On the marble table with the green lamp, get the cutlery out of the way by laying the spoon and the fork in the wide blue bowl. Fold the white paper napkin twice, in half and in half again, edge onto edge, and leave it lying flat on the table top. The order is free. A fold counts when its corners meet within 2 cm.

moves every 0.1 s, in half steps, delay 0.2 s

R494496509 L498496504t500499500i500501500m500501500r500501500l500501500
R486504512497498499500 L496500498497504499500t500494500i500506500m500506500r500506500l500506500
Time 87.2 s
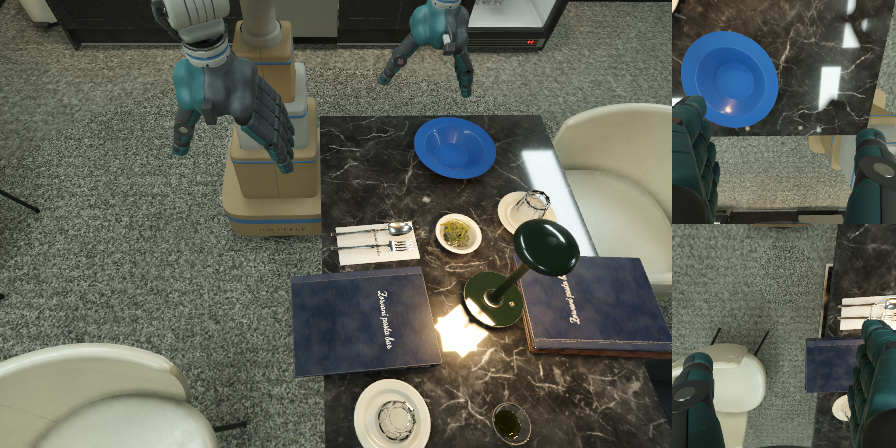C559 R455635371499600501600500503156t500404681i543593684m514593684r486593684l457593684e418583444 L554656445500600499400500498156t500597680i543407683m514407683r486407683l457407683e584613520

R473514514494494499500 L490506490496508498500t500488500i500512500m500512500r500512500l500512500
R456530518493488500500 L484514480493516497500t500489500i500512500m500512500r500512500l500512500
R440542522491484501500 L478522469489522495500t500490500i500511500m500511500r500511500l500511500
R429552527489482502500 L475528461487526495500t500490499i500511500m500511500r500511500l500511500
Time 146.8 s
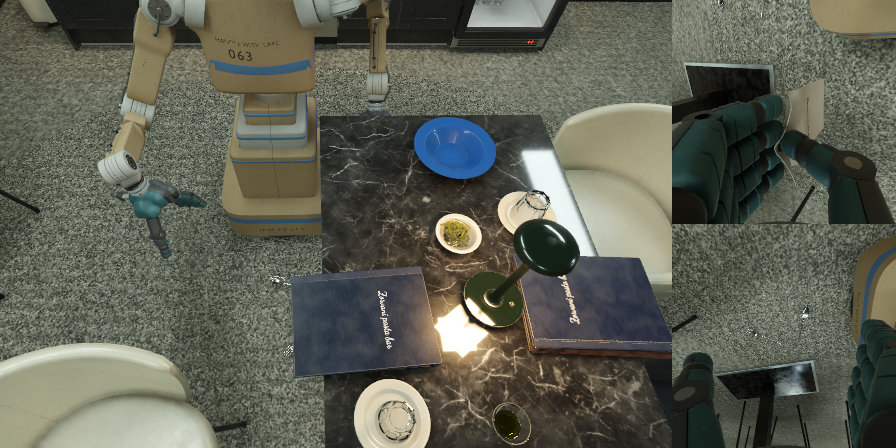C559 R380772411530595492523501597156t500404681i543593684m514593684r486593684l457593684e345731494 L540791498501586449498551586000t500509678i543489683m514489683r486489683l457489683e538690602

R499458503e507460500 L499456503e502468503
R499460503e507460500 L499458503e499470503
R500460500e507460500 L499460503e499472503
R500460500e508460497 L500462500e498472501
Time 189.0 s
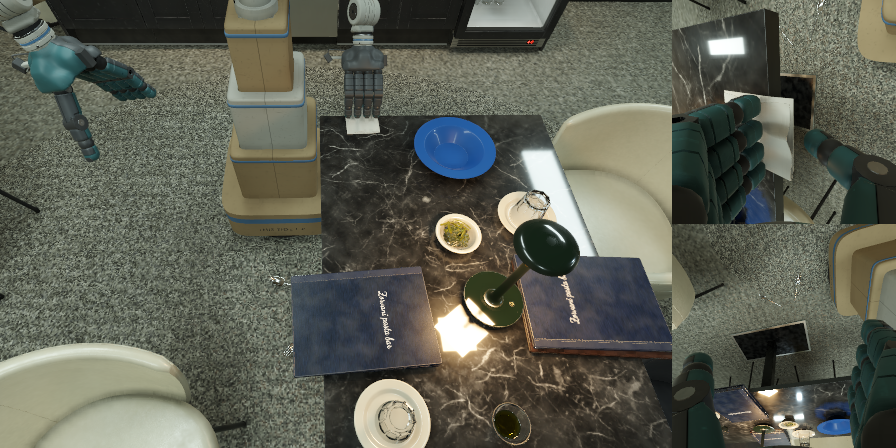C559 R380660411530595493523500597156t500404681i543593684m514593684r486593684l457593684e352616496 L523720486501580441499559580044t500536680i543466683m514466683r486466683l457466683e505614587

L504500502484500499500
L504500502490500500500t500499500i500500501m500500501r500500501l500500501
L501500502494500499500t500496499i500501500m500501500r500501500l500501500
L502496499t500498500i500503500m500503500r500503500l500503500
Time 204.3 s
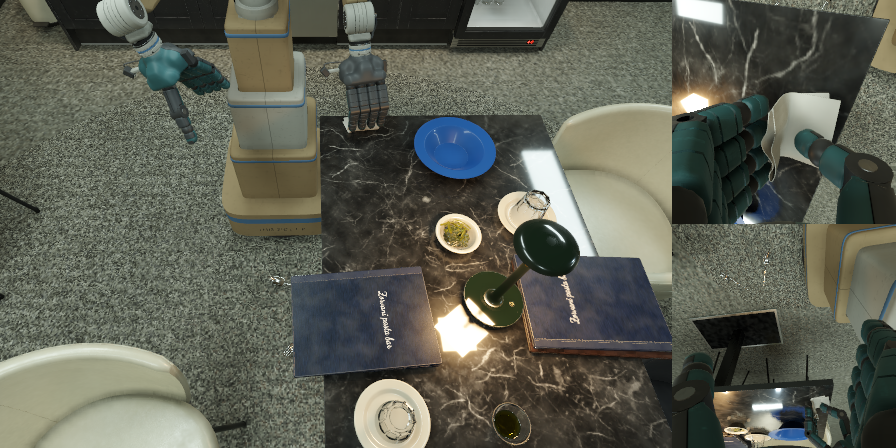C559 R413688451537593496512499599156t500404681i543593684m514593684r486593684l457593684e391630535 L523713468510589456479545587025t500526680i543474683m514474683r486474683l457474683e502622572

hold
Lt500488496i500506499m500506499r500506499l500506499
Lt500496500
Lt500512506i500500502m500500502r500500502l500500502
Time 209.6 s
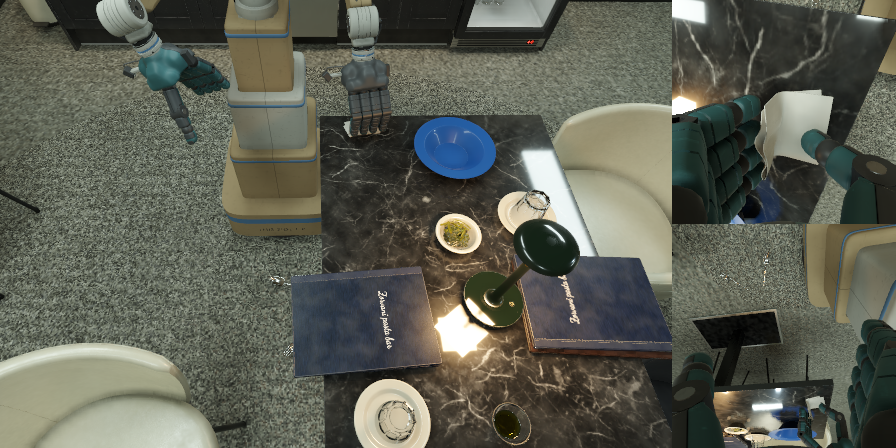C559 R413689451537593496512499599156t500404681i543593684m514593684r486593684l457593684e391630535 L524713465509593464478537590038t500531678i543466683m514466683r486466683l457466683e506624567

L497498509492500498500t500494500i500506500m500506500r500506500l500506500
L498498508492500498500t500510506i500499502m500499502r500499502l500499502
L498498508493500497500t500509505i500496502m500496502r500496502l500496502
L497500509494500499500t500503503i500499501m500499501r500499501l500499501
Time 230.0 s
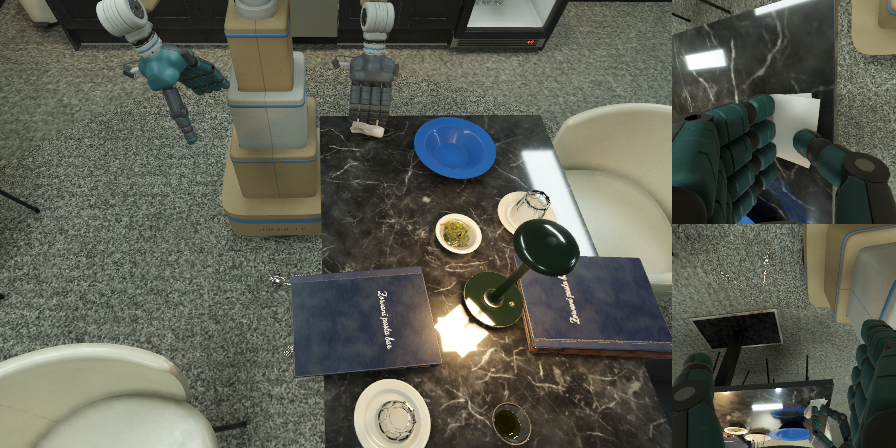C559 R413689451537593496512499599156t500404681i543593684m514593684r486593684l457593684e390630535 L526713469497590456507544590018t500524680i543480683m514480683r486480683l457480683e516621574

L498506494519500499500i500497500m500497500r500497500l500497500
L498506494522500500500t500518501i500494500m500494500r500494500l500494500
L498508494523500498500t500516502i500496500m500496500r500496500l500496500
L500512493523500498500t500517501i500495500m500495500r500495500l500495500
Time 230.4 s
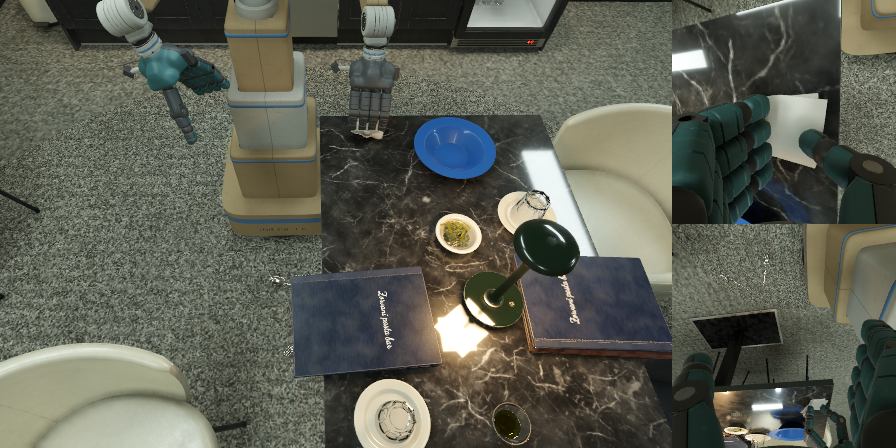C559 R413689451537593496512499599156t500404681i543593684m514593684r486593684l457593684e391630535 L526713466497594467507533594031t500532679i543474683m514474683r486474683l457474683e517623567

L500514493528500498500t500516501i500495500m500495500r500495500l500495500
L500514493530500498500t500516501i500495500m500495500r500495500l500495500
L499514496529500500500t500515501i500495500m500495500r500495500l500495500
L500510500519500499500t500511501
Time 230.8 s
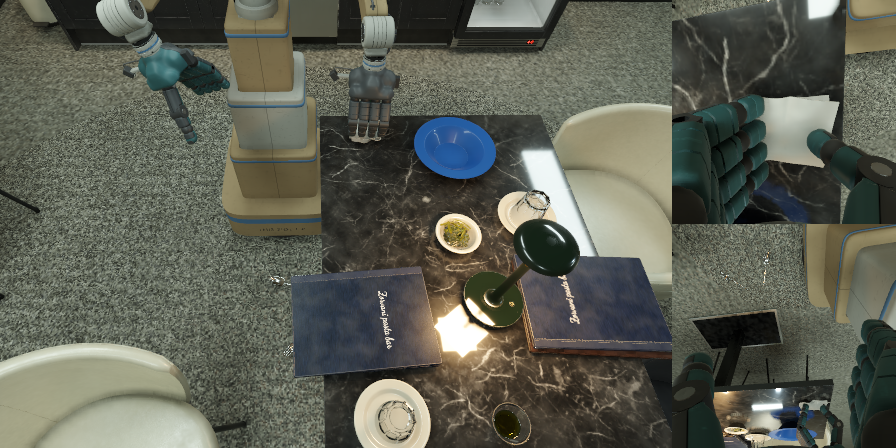C559 R413689451537593496512499599156t500404681i543593684m514593684r486593684l457593684e391630535 L526714463499599486508514599047t500541679i543468684m514468684r486468684l457468684e518627555

Lt500502501i500502500m500502500r500502500l500502500
Lt500490499i500505499m500505499r500505499l500505499
Lt500482498i500508499m500508499r500508499l500508499
Lt500476495i500509498m500509498r500509498l500509498
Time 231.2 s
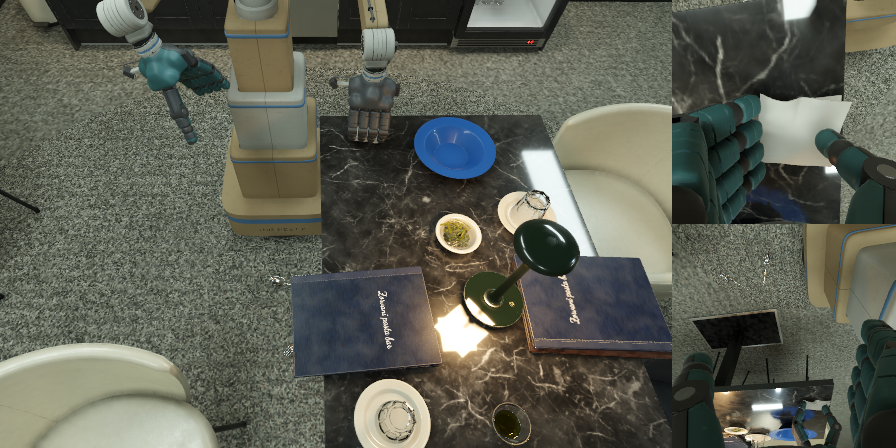C559 R413689451537593496512499599156t500404681i543593684m514593684r486593684l457593684e391630536 L526715462500600498508502600056t500548680i543466684m514466684r486466684l457466684e519628544

Lt500483497i500506499m500506499r500506499l500506499
Lt500491499i500504500m500504500r500504500l500504500
L498500501t500499501i500503500m500503500r500503500l500503500
Lt500502502i500502501m500502501r500502501l500502501
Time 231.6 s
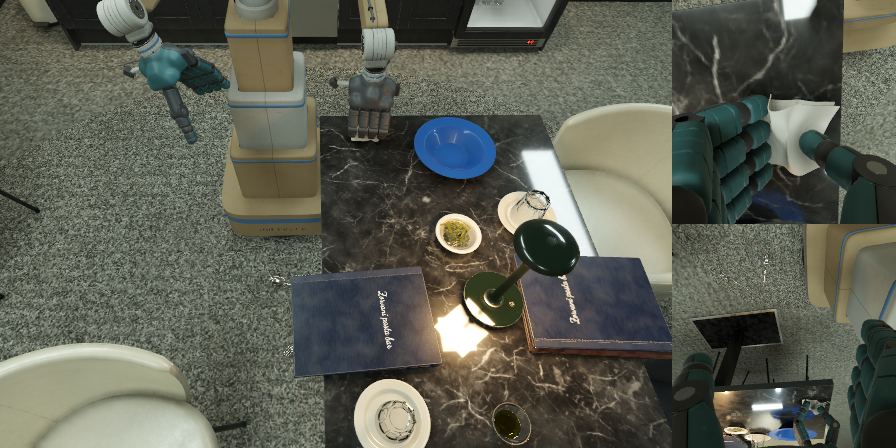C559 R413688451537593496512499599156t500404681i543593684m514593684r486593684l457593684e391630536 L526716463500600498508502600029t500529677i543474682m514474682r486474682l457474682e519628544

Lt500503502
Lt500504502
hold
L498498504502500499500t500504502
L497496502504502499500
L497496499t500504501i500499500m500499500r500499500l500499500
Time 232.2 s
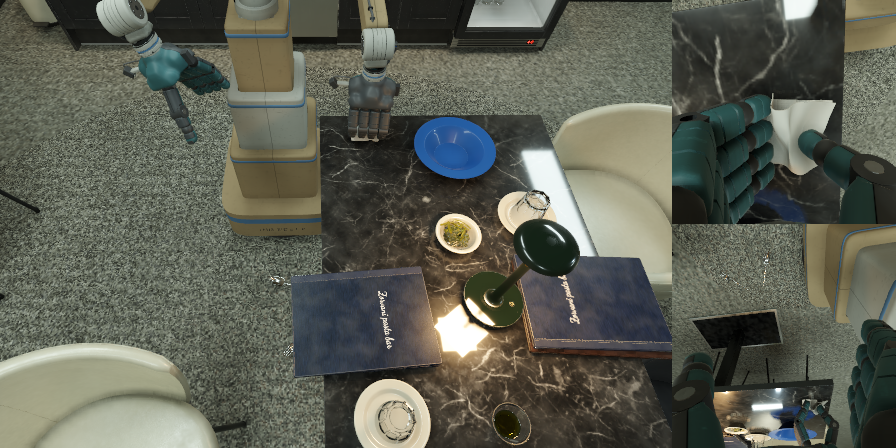C559 R413688451537593496512499599156t500404681i543593684m514593684r486593684l457593684e391630536 L526716462500600497508503600027t500530678i543477683m514477683r486477683l457477683e519628544

Lt500504501i500494501m500494501r500494501l500494501
Lt500505501i500490501m500490501r500490501l500490501
Lt500505501i500490500m500490500r500490500l500490500
Lt500505501
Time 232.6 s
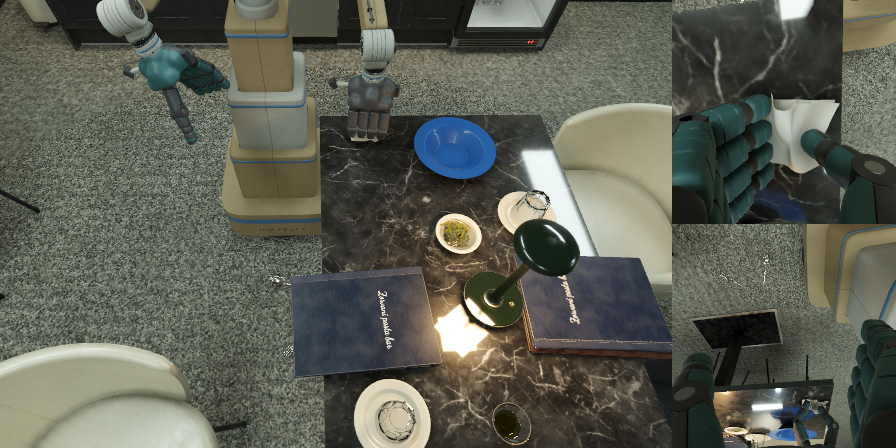C559 R413688451537593496512499599156t500404681i543593684m514593684r486593684l457593684e391630536 L526715462500600500509500600032t500533680i543475683m514475683r486475683l457475683e518629543

hold
Lt500504500
Lt500504500i500499500m500499500r500499500l500499500
Lt500504500i500499500m500499500r500499500l500499500
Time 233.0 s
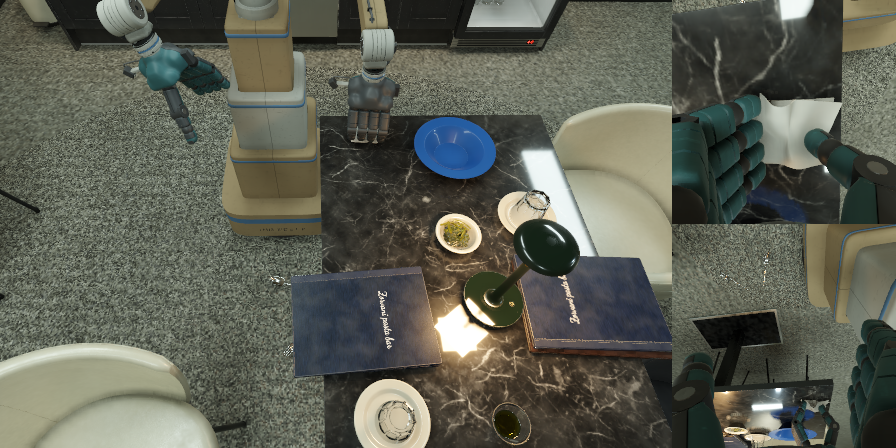C559 R413688451537593496512499599156t500404681i543593684m514593684r486593684l457593684e391630536 L526715462500600500509500600047t500538680i543465683m514465683r486465683l457465683e519629543

L498498501t500504500i500498500m500498500r500498500l500498500
Lt500506500i500497500m500497500r500497500l500497500
L499498498i500497500m500497500r500497500l500497500
hold
Lt500504500i500498500m500498500r500498500l500498500
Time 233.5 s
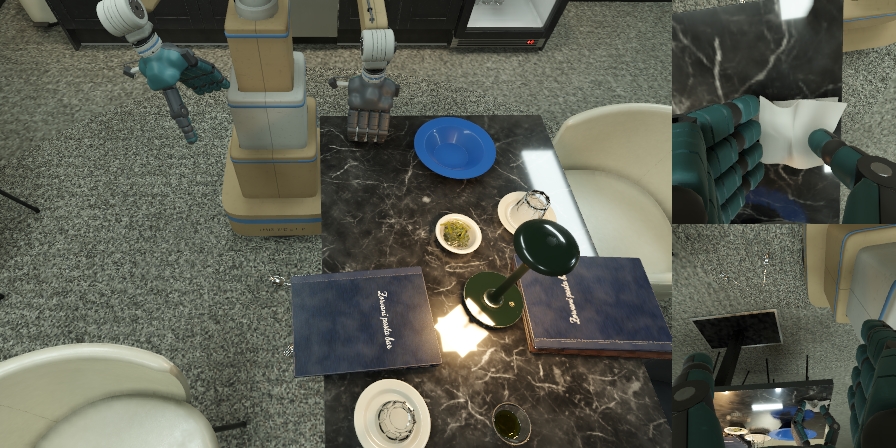C559 R413688451537593496512499599156t500404681i543593684m514593684r486593684l457593684e391630536 L526715462500600500509500600053t500542680i543463683m514463683r486463683l457463683e519629543

Lt500505500i500497500m500497500r500497500l500497500
L498498501t500504500
L497498499t500506500i500496500m500496500r500496500l500496500
Lt500504500
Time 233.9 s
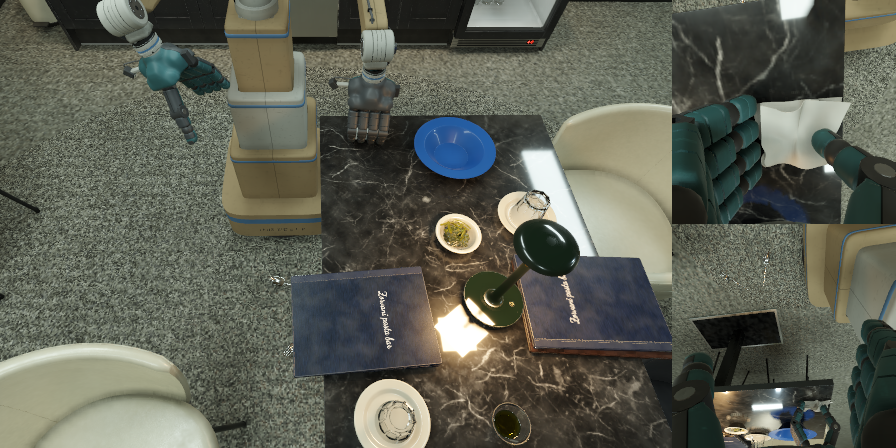C559 R413688451537593496512499599156t500404681i543593684m514593684r486593684l457593684e391630536 L526715462500600500509500600059t500546680i543460683m514460683r486460683l457460683e519629543

Lt500507500i500495500m500495500r500495500l500495500
L500496500t500504500i500497500m500497500r500497500l500497500
L499496498t500507500i500495500m500495500r500495500l500495500
hold
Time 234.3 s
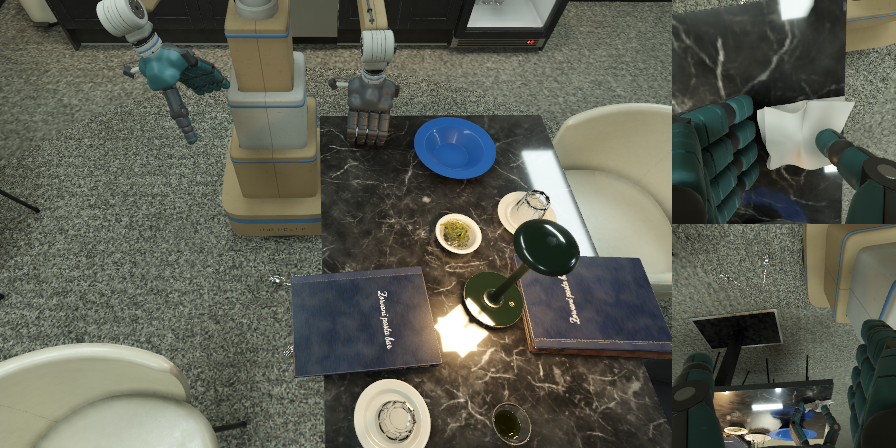C559 R413688451537593496512499599156t500404681i543593684m514593684r486593684l457593684e391630536 L526715462500600500509500600068t500551680i543456683m514456683r486456683l457456683e518629542

L498498501t500501500
Lt500498500
Lt500497500
Lt500497500
Lt500497500
hold
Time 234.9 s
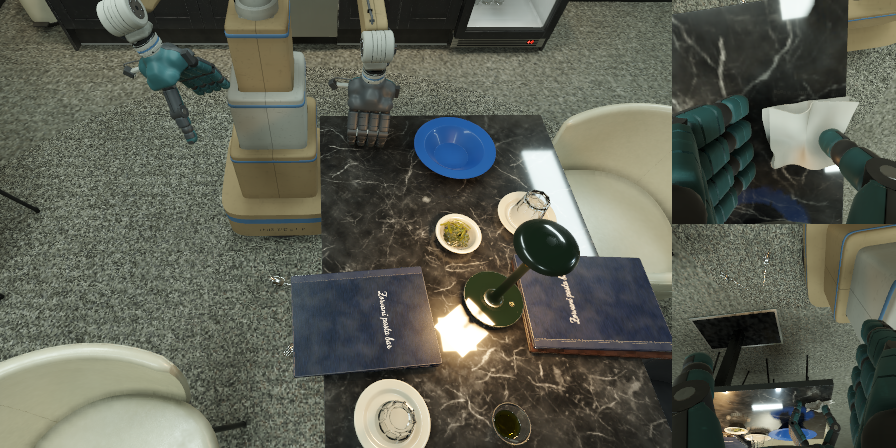C559 R413688451537593496512499599156t500404681i543593684m514593684r486593684l457593684e391630536 L526715461500600499509501600074t500553680i543452683m514452683r486452683l457452683e519629542

Li500501500m500501500r500501500l500501500
L498486501t500493500i500507500m500507500r500507500l500507500
L498470501t500488500i500511500m500511500r500511500l500511500
L499458506t500496500i500501500m500501500r500501500l500501500
L500450510i500501500m500501500r500501500l500501500
L500452524507498500500t500496500i500504500m500504500r500504500l500504500
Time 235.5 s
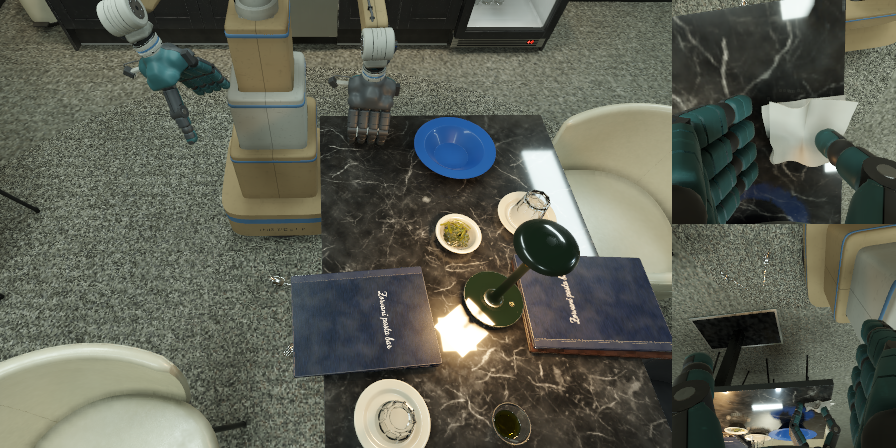C559 R413689451537593496512499599156t500404681i543593684m514593684r486593684l457593684e391630536 L526713461500600499509501600063t500547680i543458683m514458683r486458683l457458683e519629543

L500460542516496499500t500495500i500505500m500505500r500505500l500505500
L501472550520494498500i500504500m500504500r500504500l500504500
L502482552519494499500
L502502545514496500500t500489498i500505499m500505499r500505499l500505499
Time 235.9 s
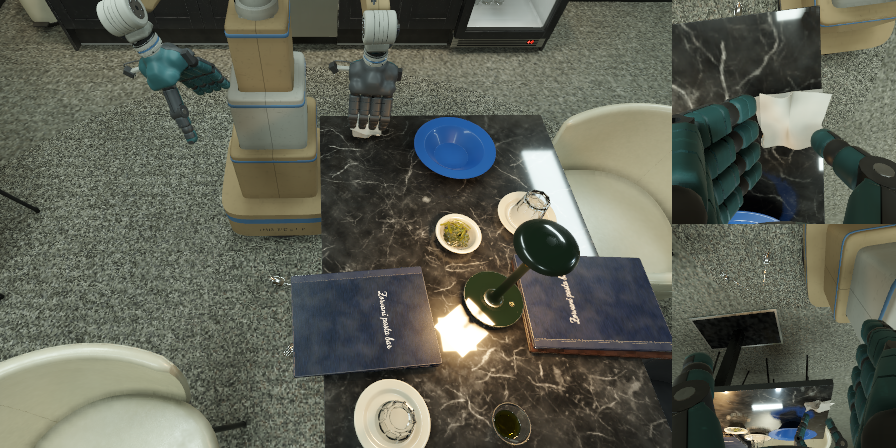C559 R413688451537593496512499599156t500404681i543593684m514593684r486593684l457593684e391630536 L526703466500600504508496600056t500543680i543462683m514462683r486462683l457462683e520628546

L500522532t500499500i500501500m500501500r500501500l500501500
L499532520t500500501
L498530511t500502501
L496528505
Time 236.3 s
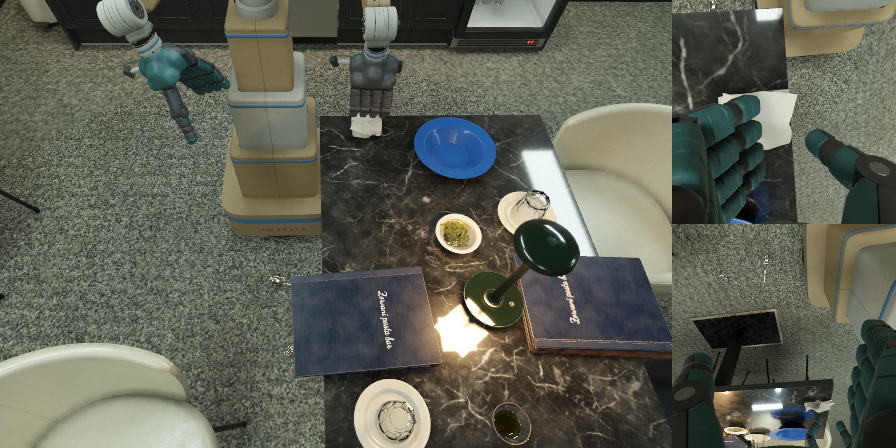C559 R413688451537593496512499599156t500404681i543593684m514593684r486593684l457593684e391630536 L527704475500599514505486599046t500537680i543465683m514465683r486465683l457465683e520628549

L497526502
L498526504
L499524503
L498514497499496498500
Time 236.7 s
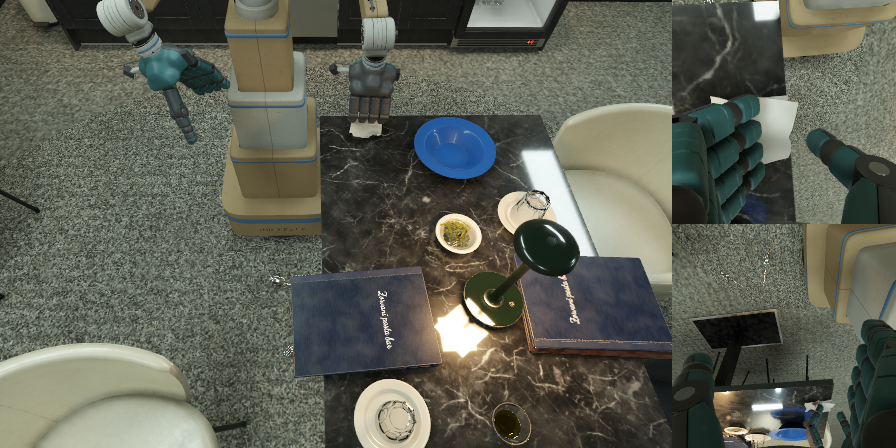C559 R413688451537593496512499599156t500404681i543593684m514593684r486593684l457593684e391630536 L526711477500599514505486599049t500539681i543464683m514464683r486464683l457464683e519628548

L496504488499494498500
L496504481500492500500
L496502476501490502500i500498501m500498501r500498501l500498501
L496502476501490502500
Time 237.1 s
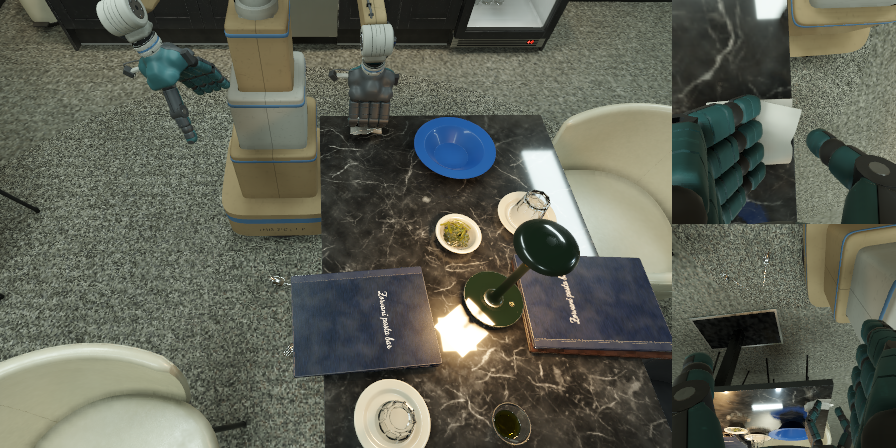C559 R413688451537593496512499599156t500404681i543593684m514593684r486593684l457593684e391630536 L526714475501599513502487599048t500539681i543465683m514465683r486465683l457465683e518628547

L495502479502490499500i500497501m500497501r500497501l500497501
L496502488502492499500
Lm500496501r500496501
Li500496501l500496501
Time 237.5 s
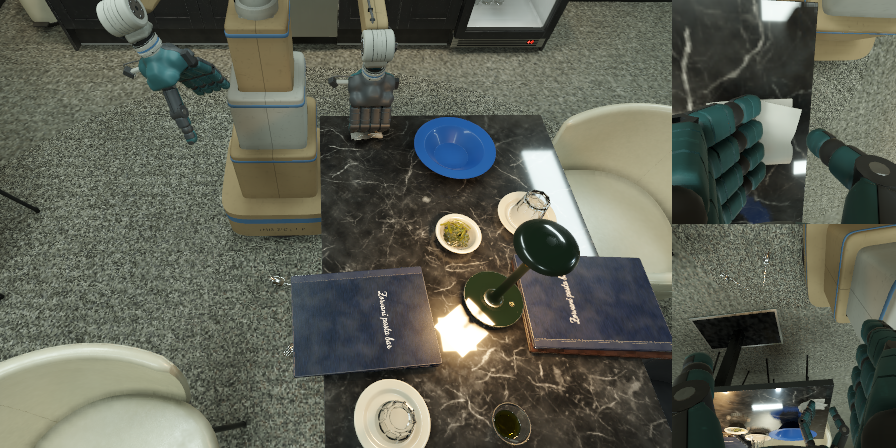C559 R413689451537593496512499599156t500404681i543593684m514593684r486593684l457593684e391630535 L525714470499599513495487599048t500539681i543465683m514465683r486465683l457465683e519629542

hold
hold
L499492503500502500500
L501478504497504499500m500497500r500497500
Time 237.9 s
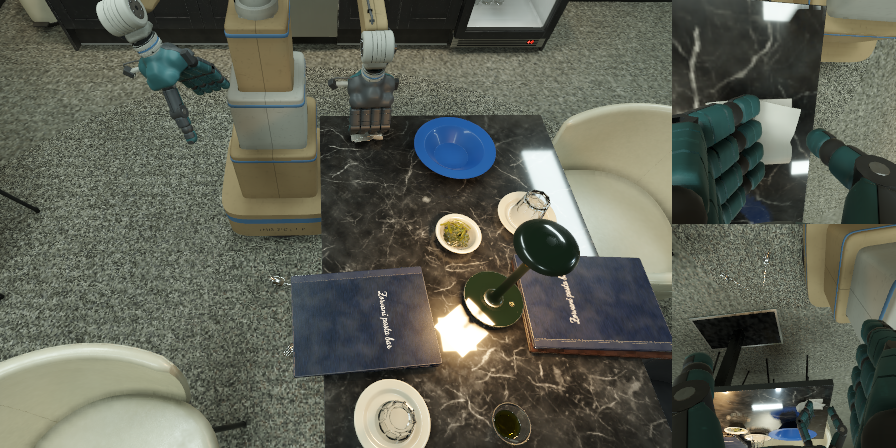C559 R413688451537593496512499599156t500404681i543593684m514593684r486593684l457593684e391630535 L525714469499599513494487599049t500539681i543464684m514464684r486464684l457464684e519629541

L500462500493504500500i500499500m500499500r500499500l500499500
L500450493488504501500i500501500m500501500r500501500l500501500
L501454477484504499500i500502499m500502499r500502499l500502499
L502468460482502498500
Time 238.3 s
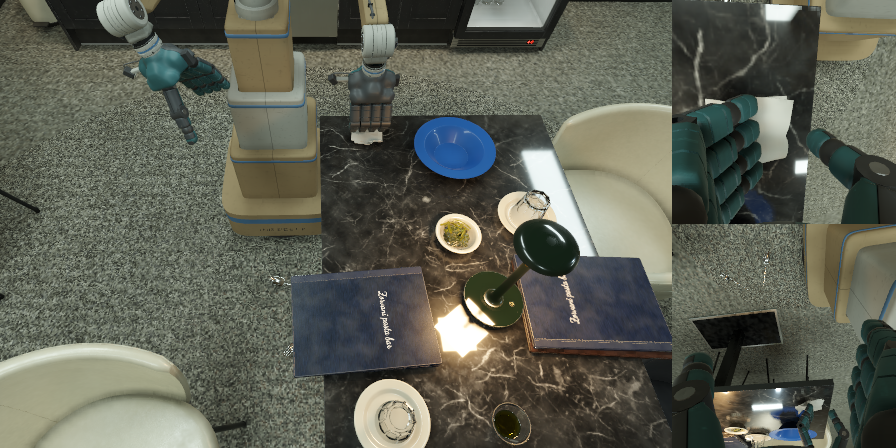C559 R413689450537593496512499599156t500404681i543593684m514593684r486593684l457593684e391630535 L525710469499600510496490599051t500539681i543462684m514462684r486462684l457462684e519628544

L501486448477500499500
L502502443473500499500
L501508453474500498500
L502504467480500499500
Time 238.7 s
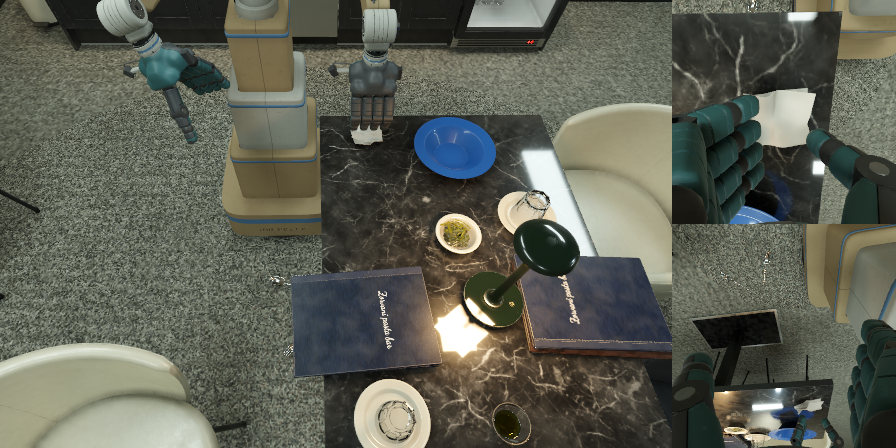C559 R413688451537593496512499599156t500404681i543593684m514593684r486593684l457593684e391630536 L526704461500600496497504600049t500539681i543464683m514464683r486464683l457464683e520628546

L499500484487500499500
L499498496
L498498501
hold
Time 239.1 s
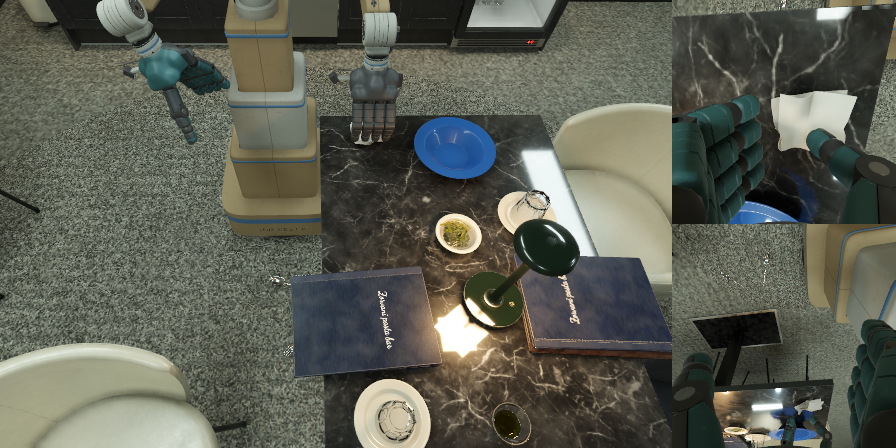C559 R413688451537593496512499599156t500404681i543593684m514593684r486593684l457593684e391630536 L526705452500598482498518598049t500539681i543464683m514464683r486464683l457464683e519628547

hold
L493500500510500500500
L483504497523500501500
L480504492530500501500
L478506493532500500500
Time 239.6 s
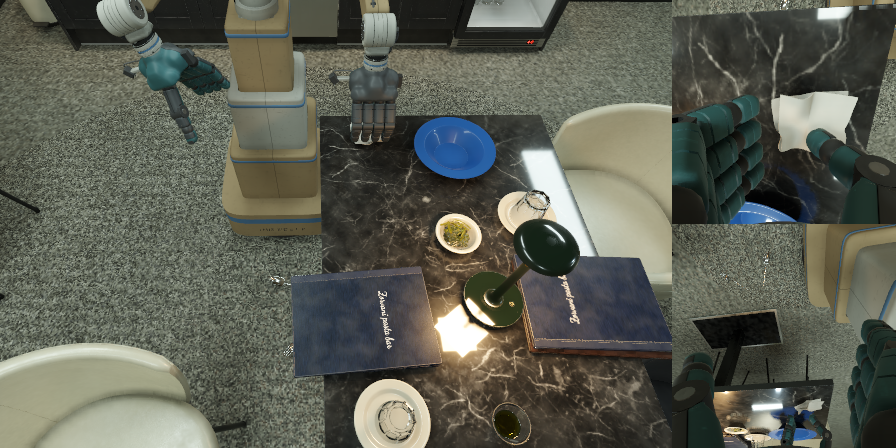C559 R413688451537593496512499599156t500404681i543593684m514593684r486593684l457593684e391630536 L526706453500599484498516599049t500539681i543464683m514464683r486464683l457464683e519628545

L478506493530500501500
L478504496530500501500
L483506497532500500500
L489508498533500502500
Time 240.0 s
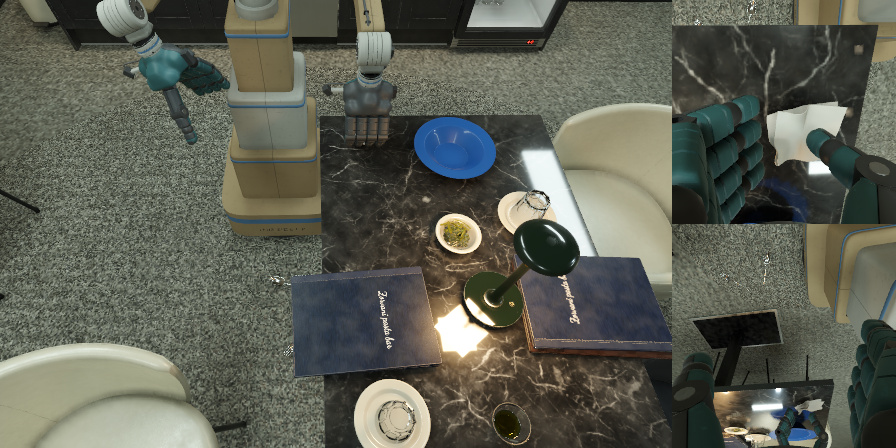C559 R413689450537593496512499599156t500404681i543593684m514593684r486593684l457593684e391630536 L521708451500600507497493600049t500539681i543464683m514464683r486464683l457464683e517629529

L493510497531500503500
L497510499530500501500
L499506503520500501500
L499500506t500499499
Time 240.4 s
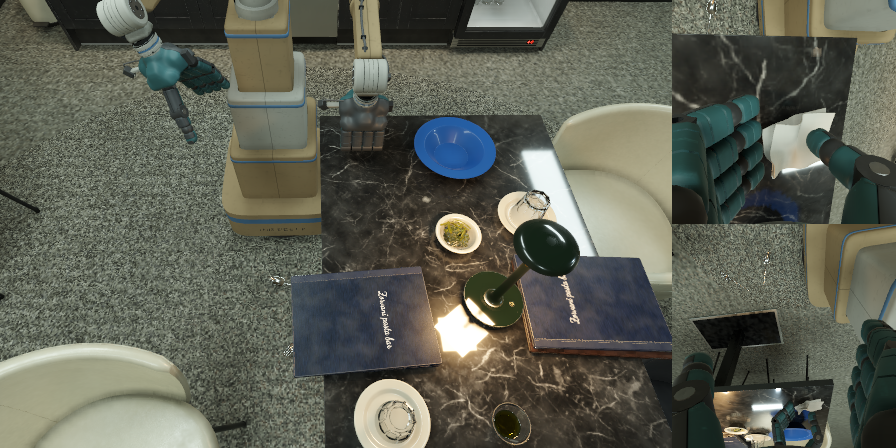C559 R413688451537593496512499599156t500404681i543593684m514593684r486593684l457593684e391630536 L519711451499595531498469595049t500539681i543464683m514464683r486464683l457464683e517626511

L498498508t500498499
L498500508497500499500t500494499i500502500m500502500r500502500l500502500
L499502506490500500500t500497500i500503500m500503500r500503500l500503500
L499504506480500499500t500496500i500504500m500504500r500504500l500504500
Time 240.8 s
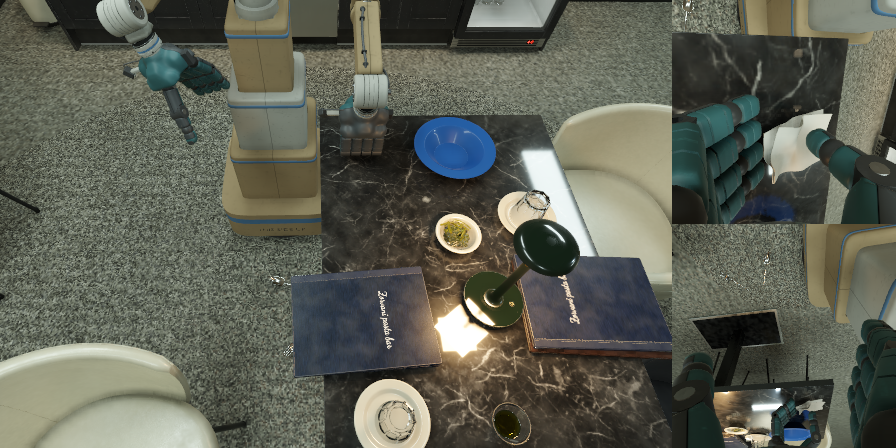C559 R413688451537593496512499599156t500404681i543593684m514593684r486593684l457593684e391630536 L519712452499592539498461592049t500538680i543464683m514464683r486464683l457464683e517624505

L497504507472500498500i500504500m500504500r500504500l500504500
L497504507469500497500t500496500i500504500m500504500r500504500l500504500
L497504507470500499500i500504500m500504500r500504500l500504500
L499506506470500499500t500496499i500501500m500501500r500501500l500501500
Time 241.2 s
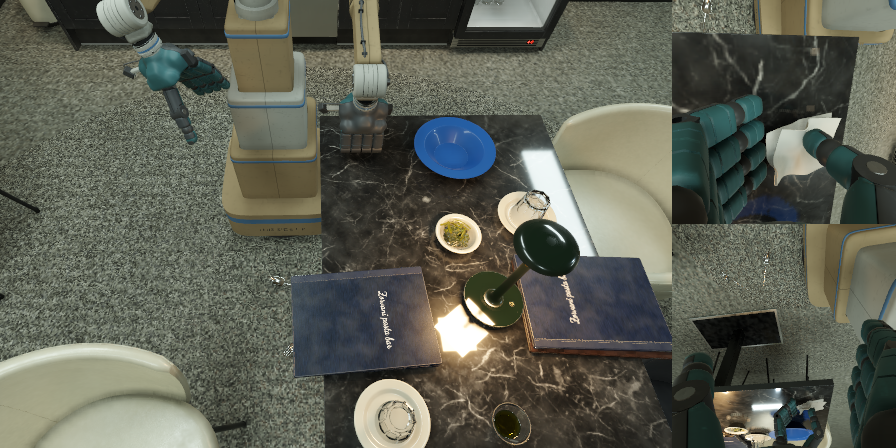C559 R413689451537593496512499599156t500404681i543593684m514593684r486593684l457593684e391630536 L519713452499596527498473596041t500535680i543468683m514468683r486468683l457468683e516627515

L499506506470500499500t500489497i500504499m500504499r500504499l500504499
L499506506468500500500t500481494i500507498m500507498r500507498l500507498
L498502508473500499500t500482494i500508498m500508498r500508498l500508498
L498498511482500498500t500486496i500507499m500507499r500507499l500507499
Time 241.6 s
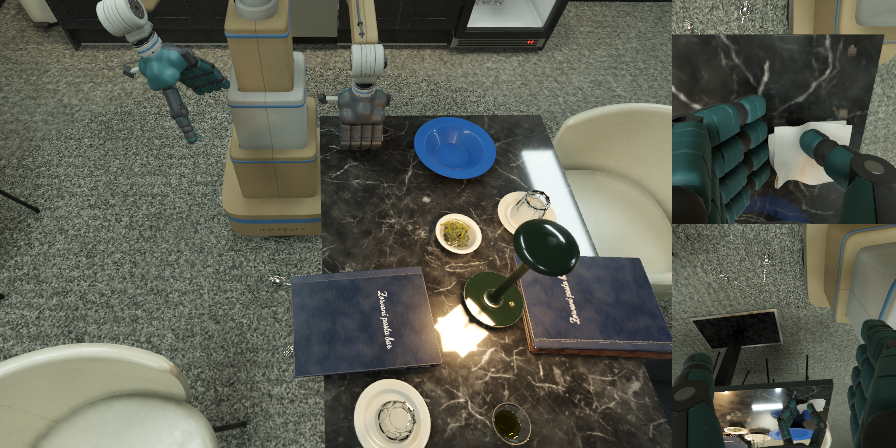C559 R413688451537593496512499599156t500404681i543593684m514593684r486593684l457593684e391630536 L519715453500600504497496600033t500530679i543471683m514471683r486471683l457471683e514629531

L497496509482500498500i500505500m500505500r500505500l500505500
L498496511477500499500t500496500i500504500m500504500r500504500l500504500
L499496513476500500500t500498501i500503500m500503500r500503500l500503500
L499494513476500500500t500501502
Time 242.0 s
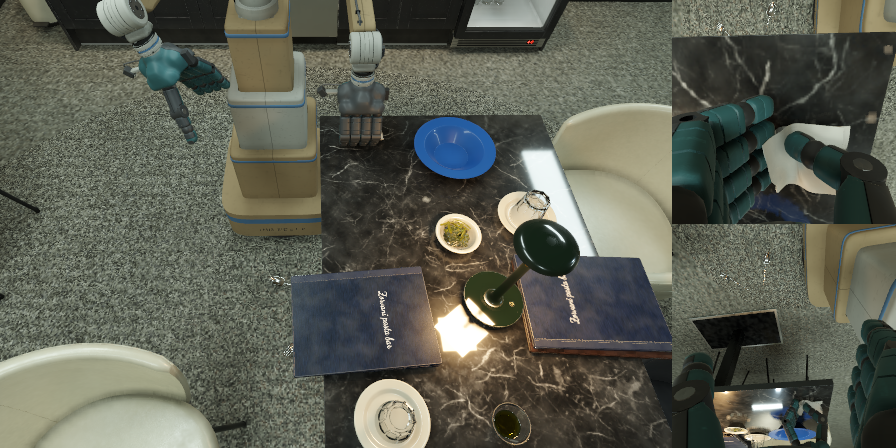C559 R413688451537593496512499599156t500404681i543593684m514593684r486593684l457593684e391630536 L519715454500599487497513599008t500513674i543479681m514479681r486479681l457479681e512629543

L498494508482500498500t500504503i500500501m500500501r500500501l500500501
Lt500506503
Lt500506503i500499501m500499501r500499501l500499501
Li500499501m500499501r500499501l500499501
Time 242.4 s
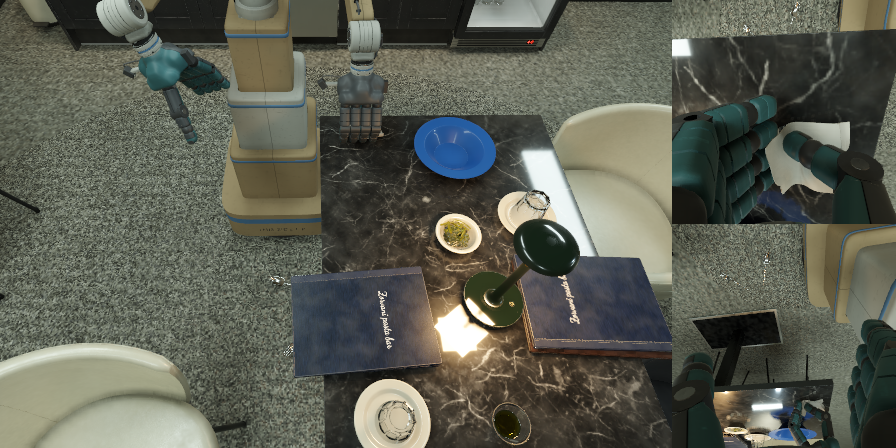C559 R413688451537593496512499599156t500404681i543593684m514593684r486593684l457593684e391630536 L519715456501596471498529596005t500513676i543482682m514482682r486482682l457482682e509628554

Lt500504502
Lt500505502i500498501m500498501r500498501l500498501
Lt500507502
Lt500507502
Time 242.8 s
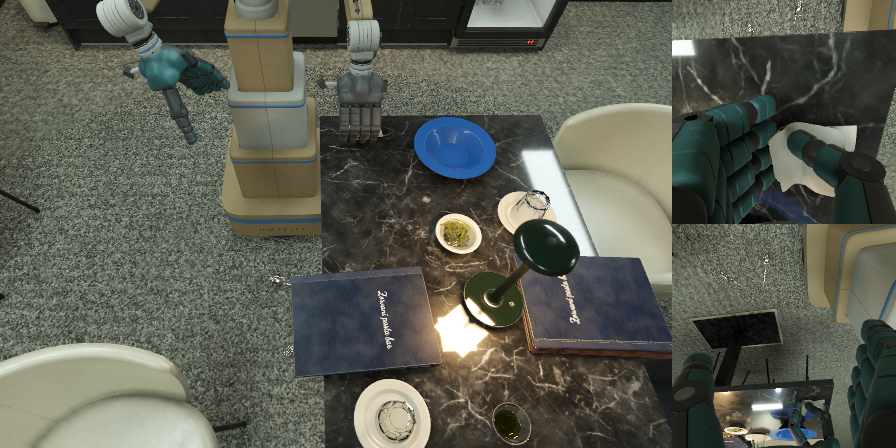C559 R413689450537593496512499599156t500404681i543593684m514593684r486593684l457593684e391630535 L519714455501596471498529596011t500518678i543480683m514480683r486480683l457480683e509628554

L499500503t500507502i500499500m500499500r500499500l500499500
Lt500507502i500499500m500499500r500499500l500499500
Lt500508502
Lt500508502
Lt500508502
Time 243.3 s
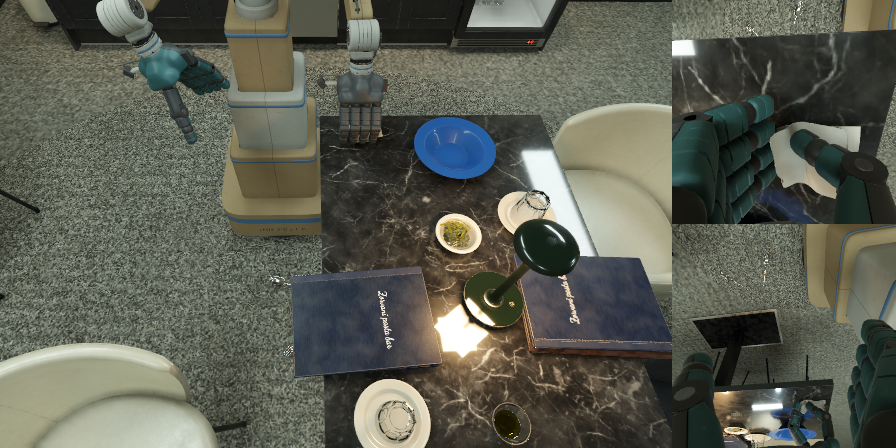C559 R413689451537593496512499599156t500404681i543593684m514593684r486593684l457593684e391630536 L519714455501596471498529596017t500522679i543479683m514479683r486479683l457479683e509628554

Lt500508503
Lt500508503
L500504507491498501500t500508503
L500504510480494499500t500506502
L500504514474492498500t500503501
L500504514472494498500t500502501i500501500m500501500r500501500l500501500
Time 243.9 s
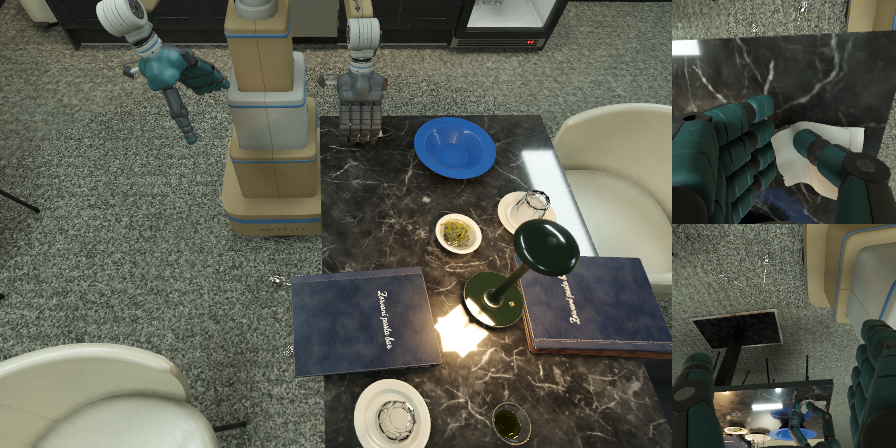C559 R413689451537593496512499599156t500404681i543593684m514593684r486593684l457593684e391630535 L519714455501594467497533594019t500524680i543478683m514478683r486478683l457478683e509628555

L499504513472494498500t500499500
L498504511472494498500t500497499i500502499m500502499r500502499l500502499
L500506510473494497500t500492498i500504499m500504499r500504499l500504499
L500504510473492497500t500490496i500505498m500505498r500505498l500505498
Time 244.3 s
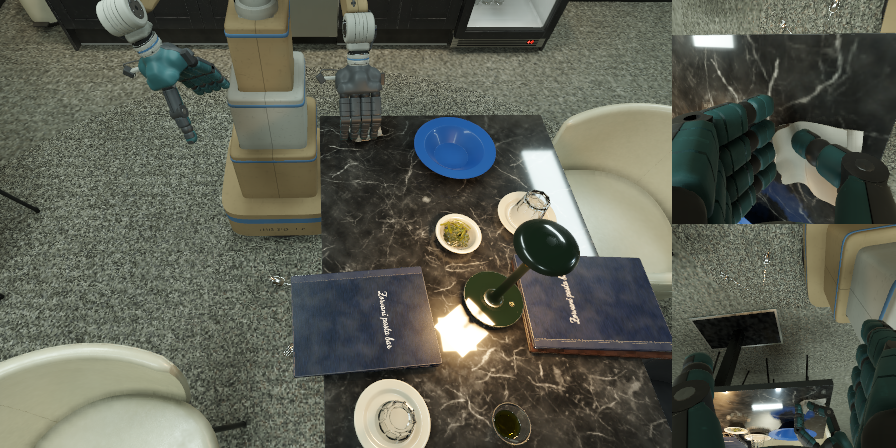C559 R413689451537593496512499599156t500404681i543593684m514593684r486593684l457593684e391630535 L519713457504586449493551586016t500522679i543479683m514479683r486479683l457479683e504625566

L497500509473492497500t500487495i500507498m500507498r500507498l500507498
L498500511475494495500
L498498508482496498500t500494498
L499498506492498498500t500498500i500502500m500502500r500502500l500502500
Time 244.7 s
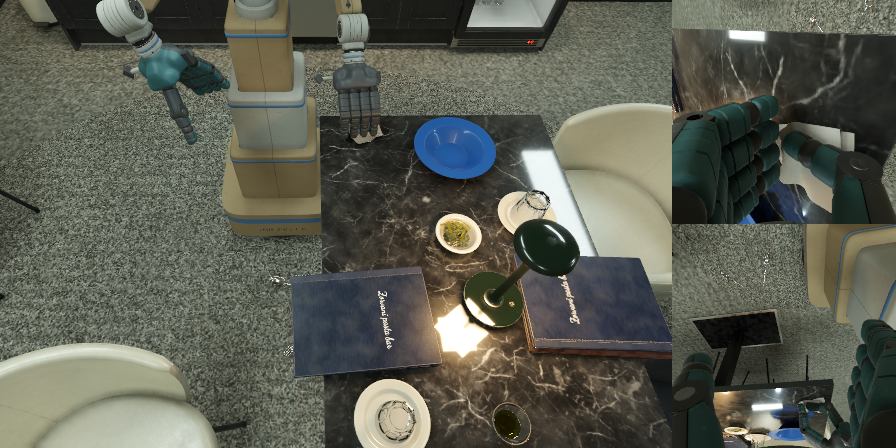C559 R413688451537593496512499599156t500404681i543593684m514593684r486593684l457593684e391630535 L519714459509575434490567574000t500511675i543485681m514485681r486485681l457485681e500622572

Lt500501502i500501501m500501501r500501501l500501501
Lt500502502
hold
Li500501500m500501500r500501500l500501500
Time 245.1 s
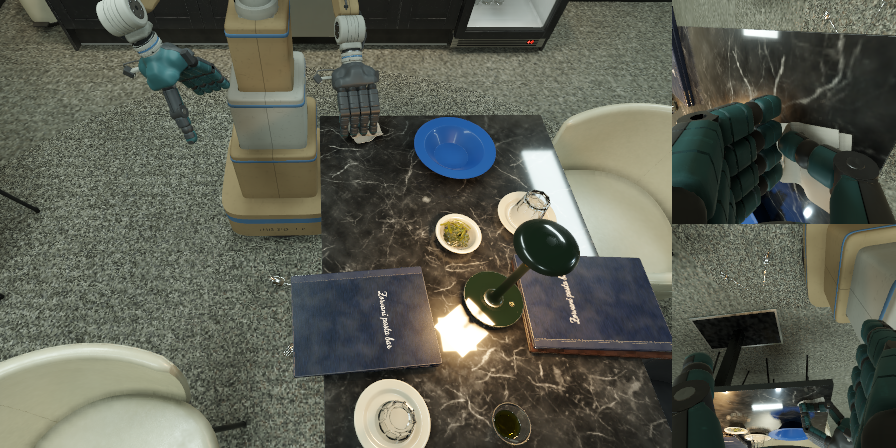C559 R413688451537593496512499599156t500404681i543593684m514593684r486593684l457593684e391630535 L519714459511570430490571570000t500509675i543487682m514487682r486487682l457487682e498621573

Lt500502501
Lt500504503i500500501m500500501r500500501l500500501
Lt500505503i500499501m500499501r500499501l500499501
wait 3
L499496498506500501500t500503501
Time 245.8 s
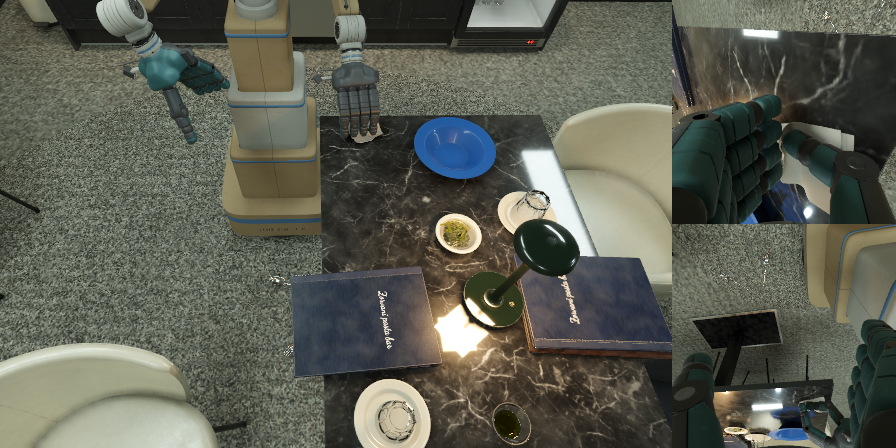C559 R413688451537593496512499599156t500404681i543593684m514593684r486593684l457593684e391630535 L519714459511570430490571570001t500513679i543487683m514487683r486487683l457487683e498621573

L499494496509500503500
L501492494511500502500t500504501i500498500m500498500r500498500l500498500
L502492496513500501500t500504501i500497500m500497500r500497500l500497500
L502488496514500503500t500508501i500494501m500494501r500494501l500494501
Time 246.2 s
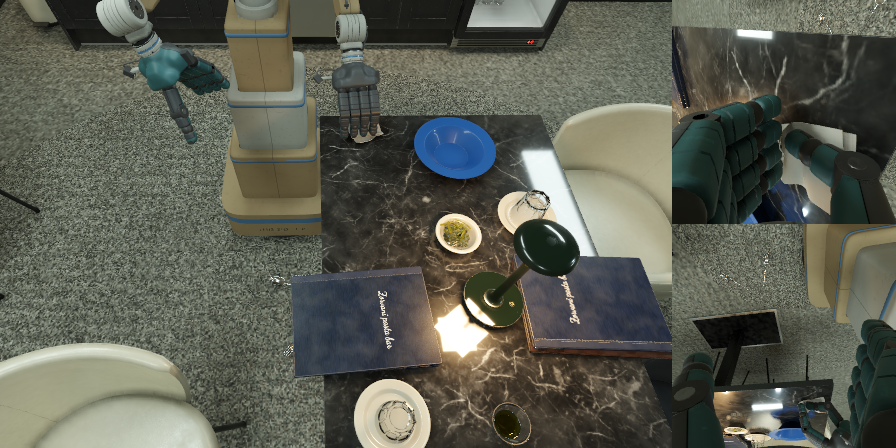C559 R413689451537593496512499599156t500404681i543593684m514593684r486593684l457593684e391630535 L519714459510574433489567573002t500515679i543487683m514487683r486487683l457487683e498622573

L502484499514500503500t500505501i500497501m500497501r500497501l500497501
L503480501514500503500t500508500i500494500m500494500r500494500l500494500
L504478502514500503500t500503500i500498500m500498500r500498500l500498500
L506478501517500503500t500507500i500493500m500493500r500493500l500493500
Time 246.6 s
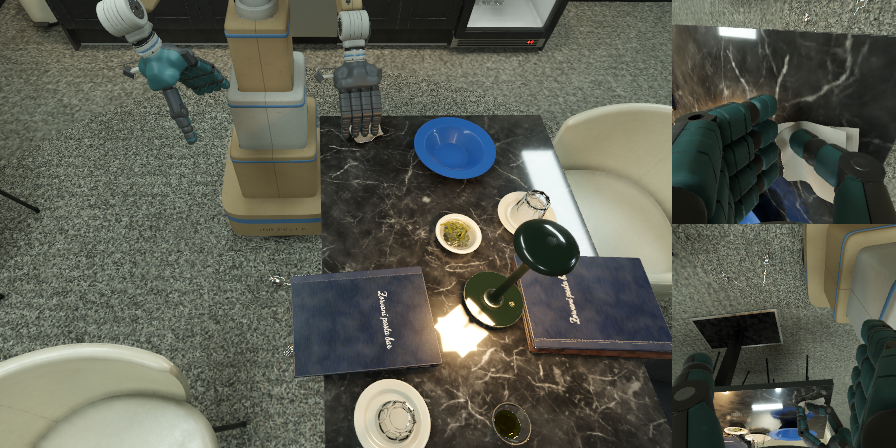C559 R413689451537593496512499599156t500404681i543593684m514593684r486593684l457593684e391630535 L519712458509581441488559580012t500520680i543482684m514482684r486482684l457482684e500623571

L508480502519500504500t500503500i500497500m500497500r500497500l500497500
L510482500521500502500t500507500i500494500m500494500r500494500l500494500
L509482499524500503500t500503500i500498500m500498500r500498500l500498500
L510482500524500503500t500508500i500493500m500493500r500493500l500493500
